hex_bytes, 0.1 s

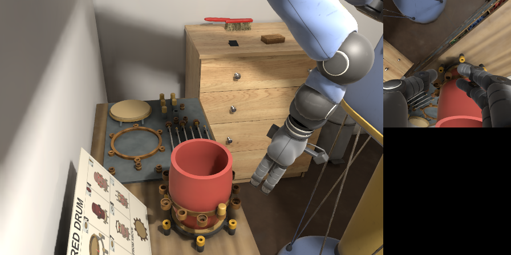R 207 558 578, -15 97 21, -58 9 -81, 36, tips 0 -30 176, 15 28 178, -15 28 178. Base. Camera 782, 2 58 81, 100 -3 0

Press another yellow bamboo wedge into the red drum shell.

74371D82F7F87F47EFC33800800800800800800800800800800800800
